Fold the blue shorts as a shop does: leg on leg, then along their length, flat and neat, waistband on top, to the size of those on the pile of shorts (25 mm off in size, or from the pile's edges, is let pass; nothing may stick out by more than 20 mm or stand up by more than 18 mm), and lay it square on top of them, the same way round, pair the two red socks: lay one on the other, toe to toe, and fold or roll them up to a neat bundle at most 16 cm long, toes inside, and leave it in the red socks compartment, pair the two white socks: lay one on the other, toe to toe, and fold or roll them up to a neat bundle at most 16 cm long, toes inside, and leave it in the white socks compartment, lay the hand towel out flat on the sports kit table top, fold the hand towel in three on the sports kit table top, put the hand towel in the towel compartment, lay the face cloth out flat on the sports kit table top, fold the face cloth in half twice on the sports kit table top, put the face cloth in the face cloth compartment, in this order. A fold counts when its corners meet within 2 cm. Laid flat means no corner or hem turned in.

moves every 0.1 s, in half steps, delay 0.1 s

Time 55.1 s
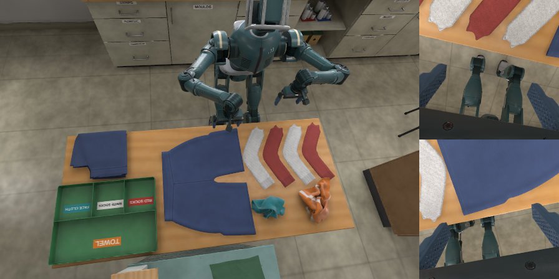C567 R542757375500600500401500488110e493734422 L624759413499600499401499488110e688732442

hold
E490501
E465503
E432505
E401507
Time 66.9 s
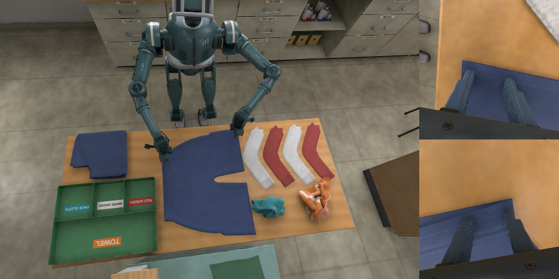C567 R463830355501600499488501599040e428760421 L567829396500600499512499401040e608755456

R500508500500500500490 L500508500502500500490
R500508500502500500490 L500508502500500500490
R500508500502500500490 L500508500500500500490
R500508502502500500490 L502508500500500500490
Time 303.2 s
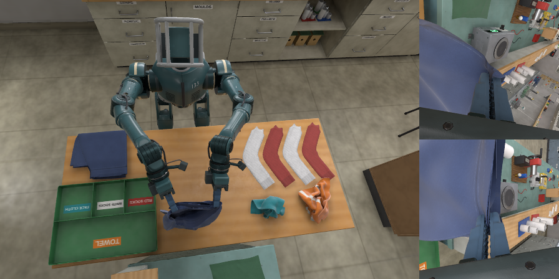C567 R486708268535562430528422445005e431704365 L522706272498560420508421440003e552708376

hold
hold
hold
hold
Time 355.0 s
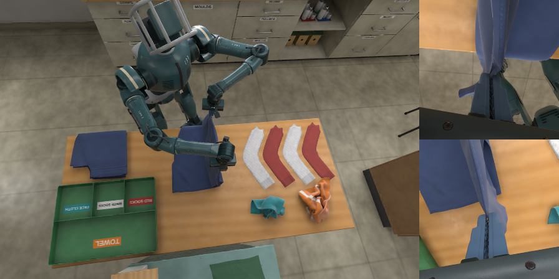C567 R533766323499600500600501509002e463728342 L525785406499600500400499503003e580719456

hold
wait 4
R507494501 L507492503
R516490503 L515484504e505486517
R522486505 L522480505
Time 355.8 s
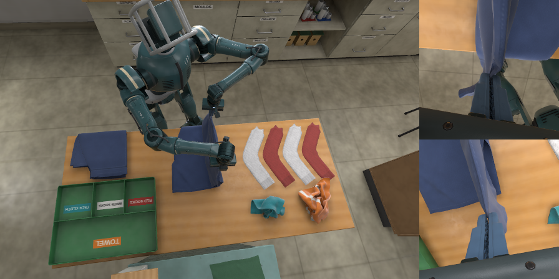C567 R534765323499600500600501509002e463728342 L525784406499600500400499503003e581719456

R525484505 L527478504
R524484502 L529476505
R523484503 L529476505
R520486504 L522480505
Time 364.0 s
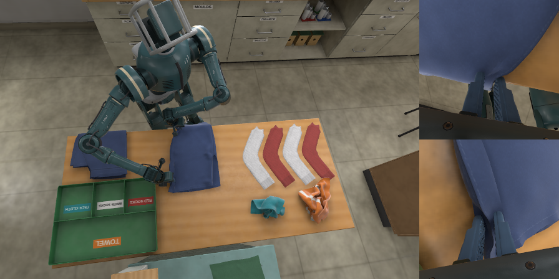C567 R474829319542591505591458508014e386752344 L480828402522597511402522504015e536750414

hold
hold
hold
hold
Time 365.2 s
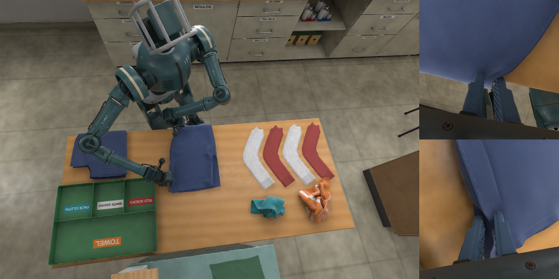C567 R474829319542591505591458508014e386752344 L480828402522597511402522504015e536750414

hold
hold
hold
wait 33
R491482498 L496480499
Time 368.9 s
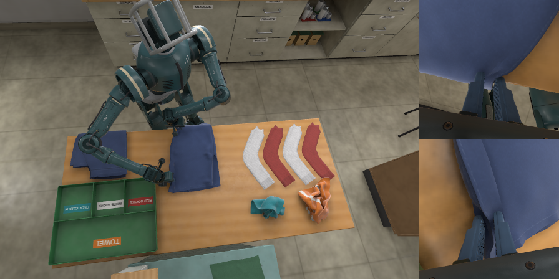C567 R474829319542591505591458508014e386752344 L480828402522597511402522504015e536750414

R481464498 L493458497
R481448498500500510500 L501440493497496507500
R486444501499500520500 L516434487491490518500
R496444505497500526500 L541436482487484523500
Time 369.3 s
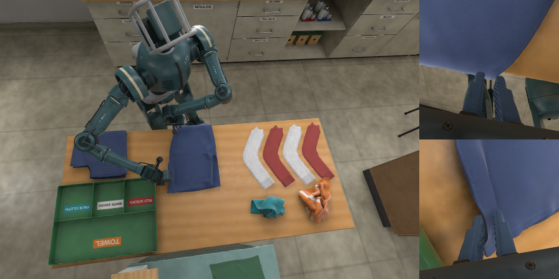C567 R470821318537593504592463508014e384748344 L479818401518598509402518502015e538746414

R499450504497500529500 L554444477485482524500
R499460504497500526500 L563460476488482521500
R496468505497500523500 L567472474491484514500
R497474507497500516500 L567480472495484506500
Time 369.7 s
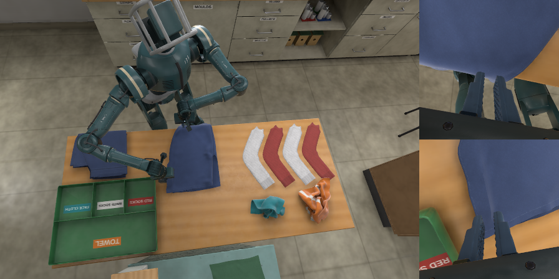C567 R470811319519598502598481508014e388747342 L491808397501600501401502488015e557740423

R499476507500500510500 L565482470499484502500
R502480507499500507500 L565482468500484500500
R505480507498500509500 L567480459500484500500
R505484507498500509500 L568482457500482500500
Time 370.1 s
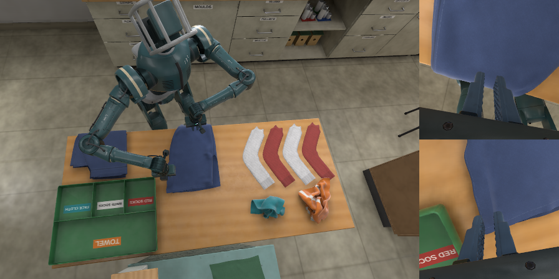C567 R470806321511599501599489508014e391747340 L505803390499600499403499477015e566738431

R505486507499500507500 L570486459501482498500
R505488507501500508500e518492491 L574490457501484498500
R505488507501500508500 L575494455500484500500
R508492506499500507500 L570496459500486500500
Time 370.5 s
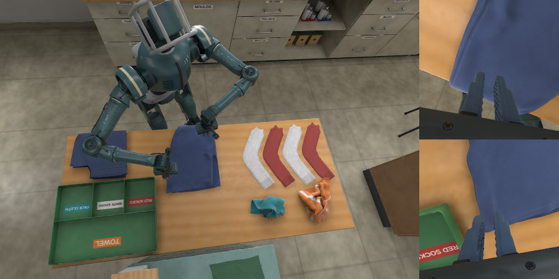C567 R471803322505600501600495508014e394746338 L520800380500600500406500465015e570736435

R508496506499500507500 L562498465500488500500
R506498505 L551500469498490499500
R506498505499500504500 L541500474498492499500
L523500485
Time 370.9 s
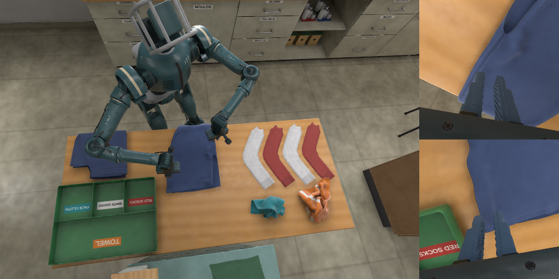C567 R472802323501600500600499508014e398746337 L531800373499600500410500457015e571736437

hold
hold
L500500500
R501500498500500500508 L497500500500500500508
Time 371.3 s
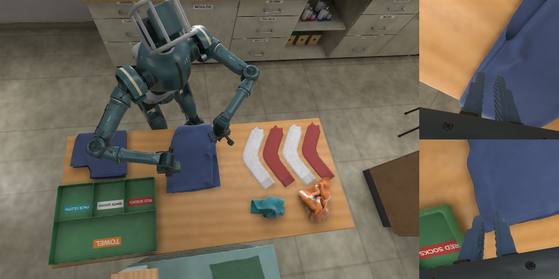C567 R472802324500600500600500508014e399746337 L534800371500600500410500456015e571736437

R500502497 L482498506500504500500
R497506495 L460498514500510500500
R492510494 L442500520500514500500
R489512491 L429504525500518500500
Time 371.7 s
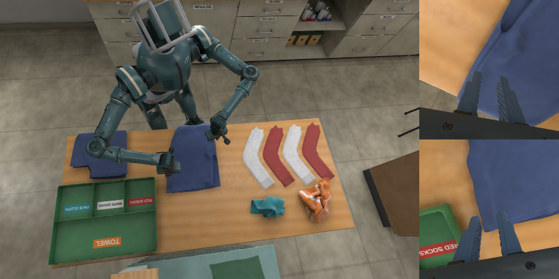C567 R472802323500600500600500508022e399746337 L529800373500600500408500460023e570736436

R489512488500502500500 L425508526500520500500
R490512490 L426508528500520500500
R492514491 L423510528500520500500
R492514491 L422512527500520500500
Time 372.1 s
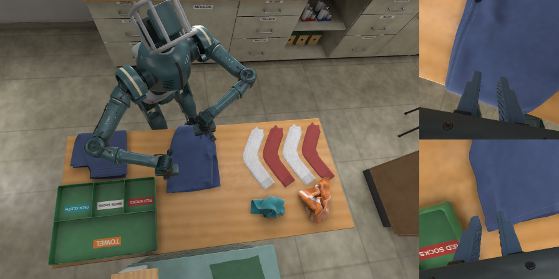C567 R470805321500600500600500507022e397746337 L513801379500600499404500474023e567736432

R495516491 L423514525500520500500
R496516492500502500500 L426514525500520500500
R498518493500502497500 L427516523500522500500
R496518492501502496500 L430520523501526498500
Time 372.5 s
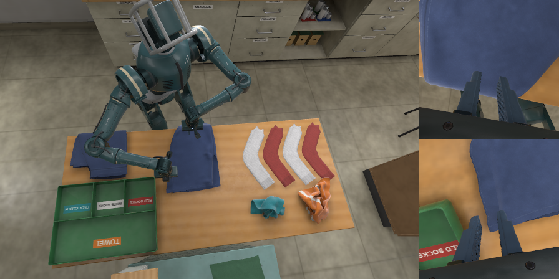C567 R469808319500600500600500507022e397747338 L497804385500600499401500488023e561738426

R495520491501504496500 L432526520503526497500
R496520492 L434528518501526496500
R498518493500502497500 L437530514501524496500
R498516493501502496500 L444528512501520498500
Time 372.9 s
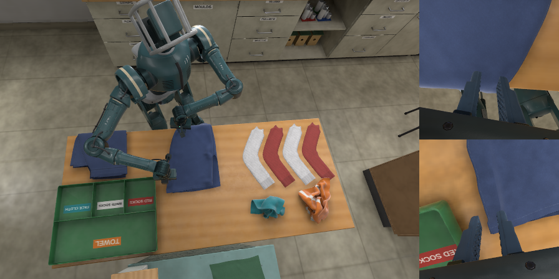C567 R468813317502600500600498505022e395748338 L483810389503600500400503508023e550741419

R497514495 L456526510501516498500
R498512496500502497500 L467520509501512498500
L481512505500508500500
L493504502
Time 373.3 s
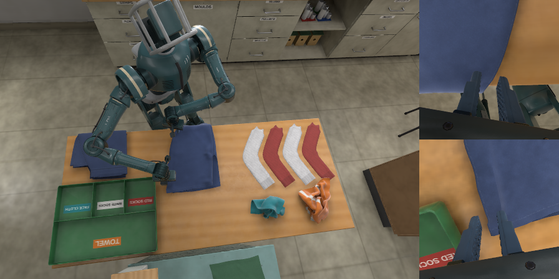C567 R468815316505600501600495503022e394749339 L474815391505600501402504518023e542744415

hold
hold
R500516500 L497518497500502500500
R500534500 L495536496500506500500
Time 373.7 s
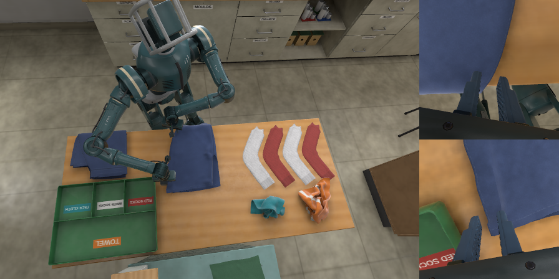C567 R468816316505600500600495503022e394749339 L474815391504600500402504519023e541744414

R499544502 L496544499500508500500
R499544502 L496544502500508500500
R499544502 L497544503500508500500
R499542502 L499540502500508500500
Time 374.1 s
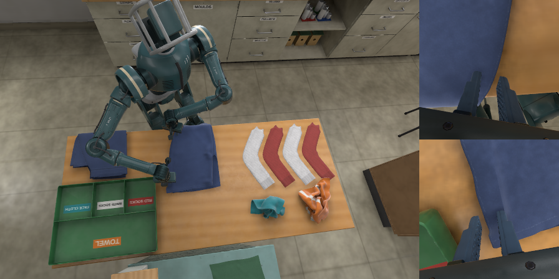C567 R467825316505600500600495503022e395752339 L473824391504600500403504525023e539748414

R499528502 L500524500500506500500
hold
hold
L500500500
hold
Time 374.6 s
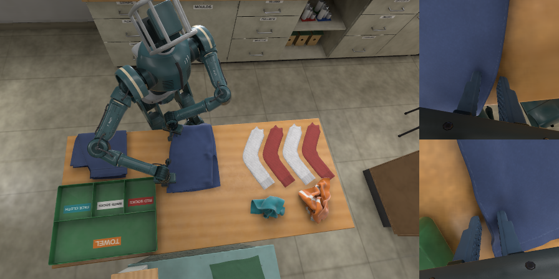C567 R467829317505600500600495503022e396754339 L473829391504600500404504528023e538751414

R500502500 L500502500
R500506500 L500506500
R500508500 L500506500
R500508500 L500506500
R500510500 L500508500
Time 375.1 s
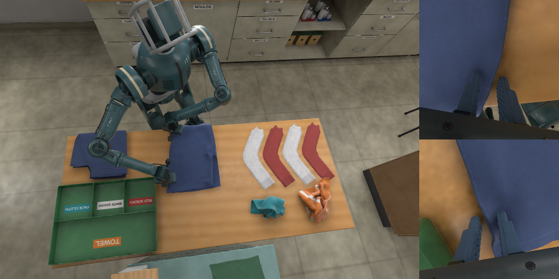C567 R467830317505600500600495503022e396754339 L473829392504600500404504528023e538751414

L500506500
hold
R500508500
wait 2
R500508500502500501478 L500506500502500501477
hold
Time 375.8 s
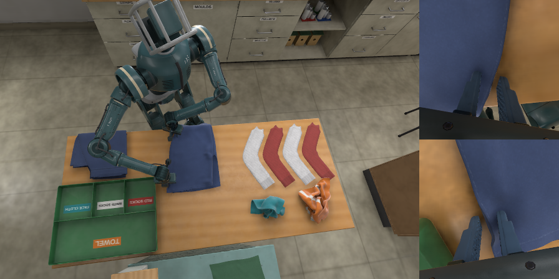C567 R467830317506600500600494503022e396754339 L473830392505600500404505528023e537751414

R497508500
hold
hold
hold
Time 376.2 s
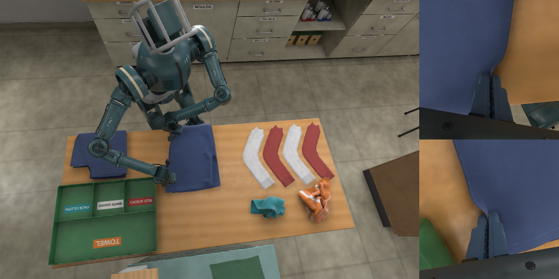C567 R468830317506600500600494504002e396754339 L473830391505600500404505528002e537751414

hold
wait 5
R502492501499500504500 L504490501500496503500
R507474501 L509476502501494506500
R510460500501498506500 L512466502501492506500
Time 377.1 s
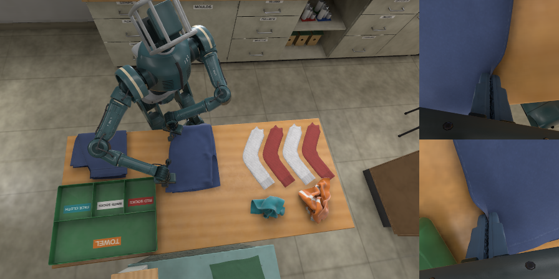C567 R467830317504600500600496503002e397754339 L473829391504600500404504527002e538751415

R509458502499498507500 L509464502499492504500
R509458502498498506500 L507464501499492504500
R508462499499498504500 L510468500502492504500
R506476499500500503500 L507478501
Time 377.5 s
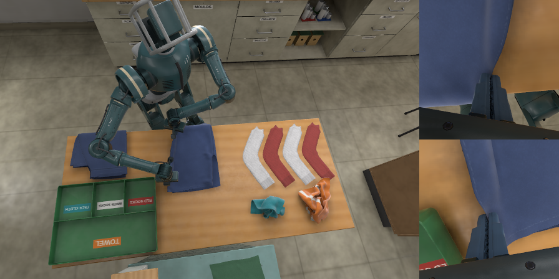C567 R469821317500600499600500505002e398752338 L475821392500600500402500521002e543748416

L503492500
hold
hold
hold
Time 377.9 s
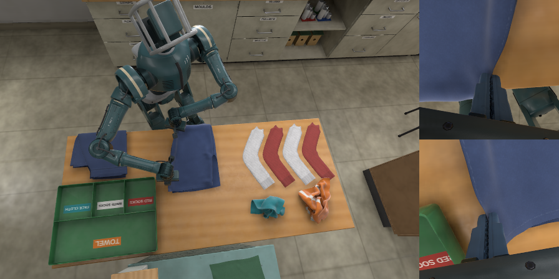C567 R470818317499600499600501505002e399751337 L476819392499600500402499519002e545746417

hold
hold
L499500502
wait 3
R507486501 L503490503499498502500
R516472500500498500500 L507478503499496502500
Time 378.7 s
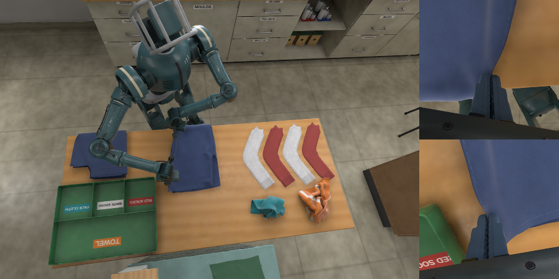C567 R470818317499600500600501505002e399751338 L476819392499600501402499519002e545746417

R524460502500496500500 L516466503500494500500
R529456505500496500500 L520460504500492500500
R533450506500496500500 L520456504500492500500
R533448506 L522456505500494500500
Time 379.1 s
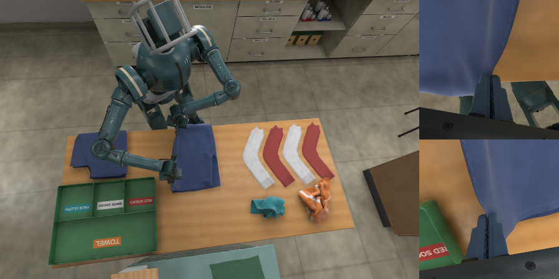C567 R475809317500600499600501507002e402750336 L479811393498600500401499515002e548743418

R536450503502498501500 L525456505500494500500
R537452502 L527458504500494500500
R537454505 L529462505500494500500
R539456506 L531464507500494500500
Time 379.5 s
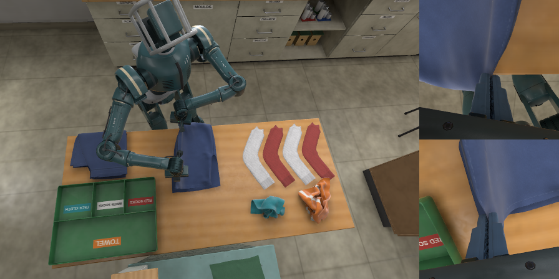C567 R483799318499600500600501508002e409748334 L484802393499600499401499511002e554737421

R542456503 L532466505501494498500
R543456501 L535466505501494498500
R543458504 L537468505500494500500
R545460508 L537468505500494500500
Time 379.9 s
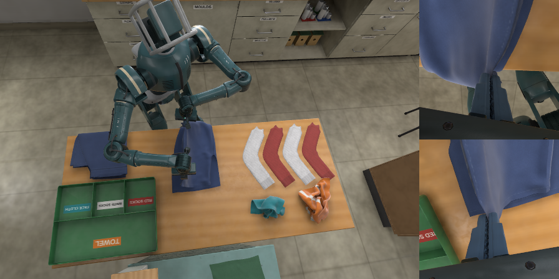C567 R492789319499600500600501508002e418746332 L491795395499600499400499506002e559733425

R546462507 L537470505
R545466505 L537474502500496500500
R546466504498500499500 L539474503500494500500
R547466505 L540474504500494500500
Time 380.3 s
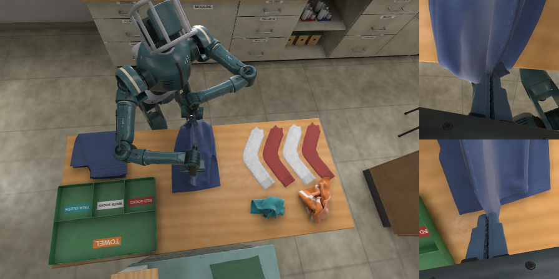C567 R502782320499600500600501508002e429743332 L499789395499600499400499503002e565729431

R552464506e553470504 L542474506500494500500
R553466507e555458506 L543478507501494498500
R555468508e552460509 L545480508501496498500
R555470508 L545480508500496500500
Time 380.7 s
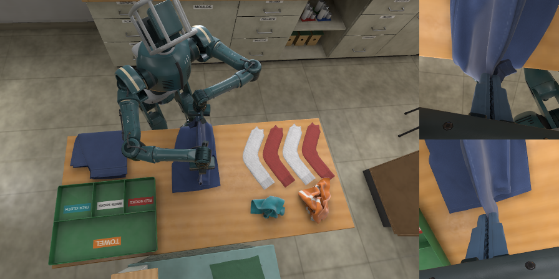C567 R513774322499600500600501508002e439737333 L508784396499600499400499499002e571727437

R556472510 L546478507500494500500
R555478508 L548480508502494501500
R553480504 L548482508502494501500
R552482503 L547486505500494500500
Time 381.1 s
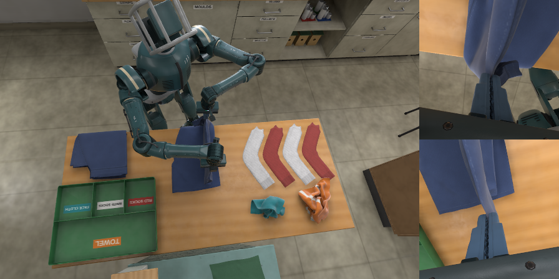C567 R524769323499600500600501508002e451732336 L518779398498600499400498495002e576725445

R553482504 L547488505500494497500
R553484504 L548490508501494498500
R550488505 L546490509500494500500
R545490505 L543490507500494500500
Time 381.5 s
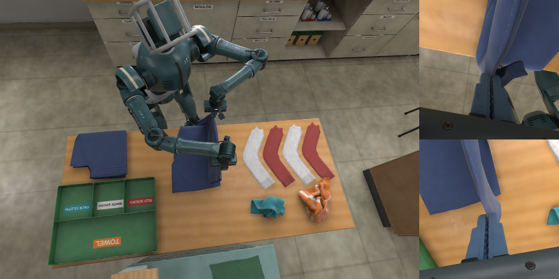C567 R535766324499600500600501509002e464728342 L528777399499600499400499491002e580724453

R536494506 L536494503500494500500
R527496504 L527496501
R516498503 L514498501
hold
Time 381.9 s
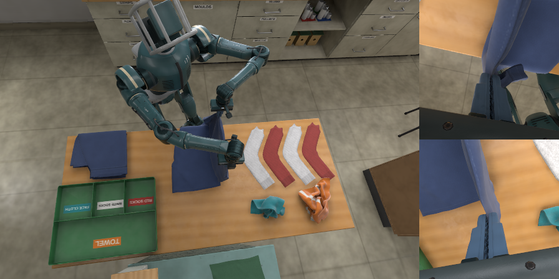C567 R542765325499600500600501509002e473725349 L535776400499600499401499488002e583725459

hold
hold
R500500500
hold
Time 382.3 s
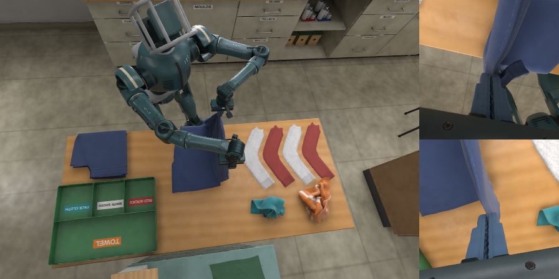C567 R543764325500600500600500508002e473725349 L535776400499600499401499488002e583725459

hold
hold
hold
hold
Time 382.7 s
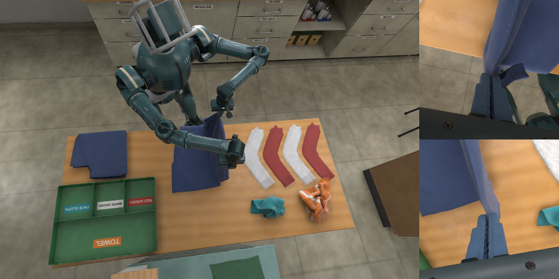C567 R543764325500600500600500508002e473725349 L535776400499600499401499488002e583725459

hold
hold
hold
hold
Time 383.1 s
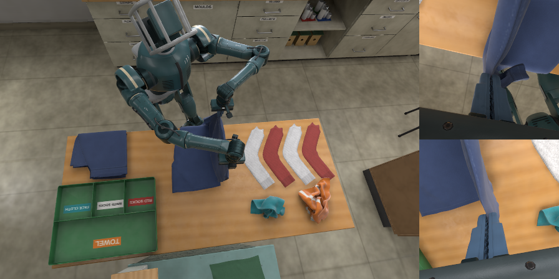C567 R543764325500600500600500508002e473725349 L535776400499600499401499488002e583725459

hold
hold
hold
hold
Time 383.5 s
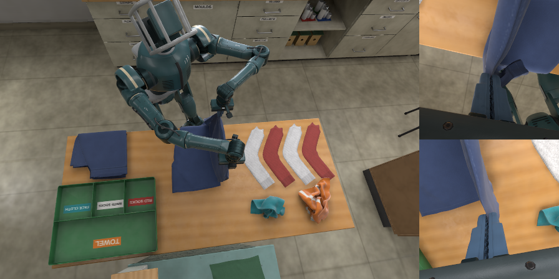C567 R543764325500600500600500508002e473725349 L535776400499600499401499488002e583725459

hold
hold
hold
hold
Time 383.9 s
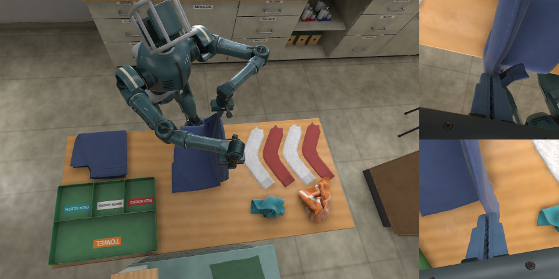C567 R543764325500600500600500508002e473725349 L535776400499600499401499488002e583725459

hold
hold
R487504500 L491502498501500498500
R476510498500500497500 L481504495501502498500
R462514493501500496500 L472504493504504498500
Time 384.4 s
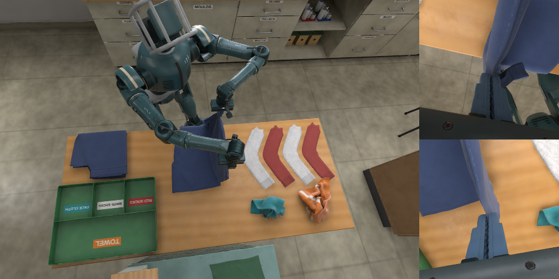C567 R542765325499600499600501509002e472725348 L535776400499600499401499488002e582725458

R457514493502498494500 L468506495505506497500
R454520496502498494500 L466512498505506497500
R457522499502500494500 L464516499503506497500
R460526499502500494500 L467520499503504500500
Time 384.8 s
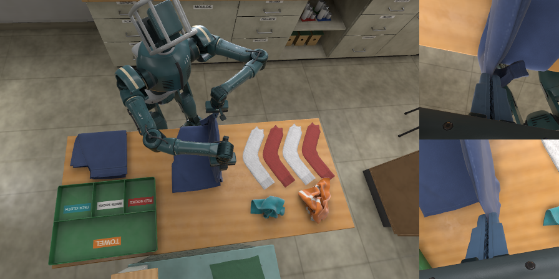C567 R533768324504600500599496509002e460730340 L528777399502600502400502492002e580724452

R462526500502500494500 L469524500504504498500
R460528499502500494500 L466526501504506498500
R457526499501500496500 L463526501503506497500
R457526499501500496500 L465524502503506497500
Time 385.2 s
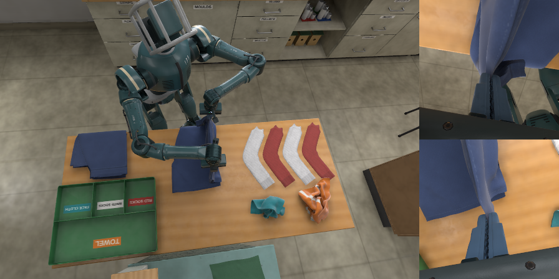C567 R525774324508600501599492509002e448735335 L521782399503600505400503496002e576726445

R457528499501500493500 L466524504504506498500
R459530500501500493500 L466524504504506498500
R462530500501500496500 L468524502504504498500
R460530501501500496500 L468526502504506498500
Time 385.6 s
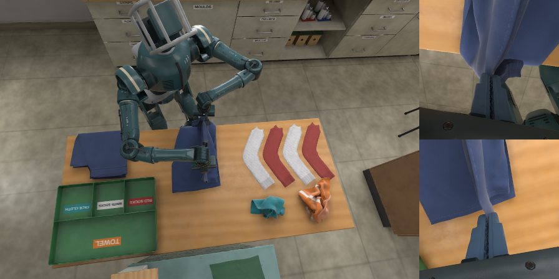C567 R516780324513599501599487509002e436740332 L514788399505600507400505500002e572729439

R459532500502500494500 L468526502504506498500
R460532501501500493500 L468524502504506498500
R462530503501500493500 L469524500504504498500
R465532502501500496500 L469524500504504498500
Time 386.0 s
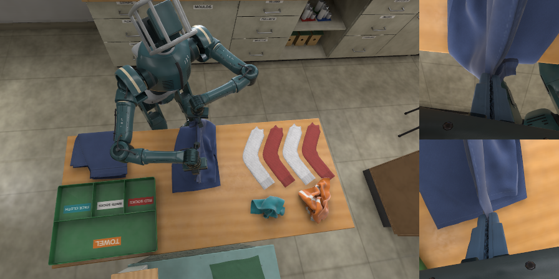C567 R507787324517599502598483509002e425744332 L507793400507599510400507505002e567731433

R468532502501500496500 L469524500501506498500
R470528502501500496500 L470522502501506498500
R470524502501500496500 L473522504503504500500
R474520500501500496500 L479518504503502500500
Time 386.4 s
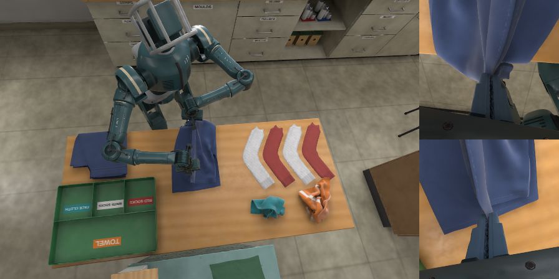C567 R500793325521598502597479509002e415746333 L500798400509599511401508508002e562734427

R480516499 L485514503501502498500
L493508502501502498500
R497502500
L500500500
